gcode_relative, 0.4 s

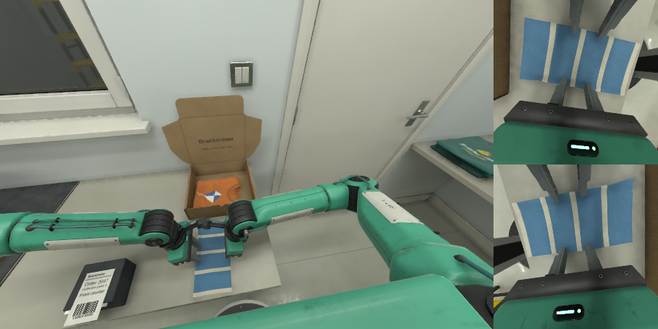R 363 22 36, -1 26 -96, 100 1 0, 36. L 368 128 37, 0 -28 -96, -100 -1 0, 36. Base. Camera 137 -11 646, 72 -11 -68, -15 -99 0

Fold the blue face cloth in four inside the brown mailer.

T1 G91 G1 X0.2 Y1.4 Z-2.3
T2 G91 G1 X-0.3 Y-1.6 Z-2.9 A0.0 B0.1 C-0.1 S36.3
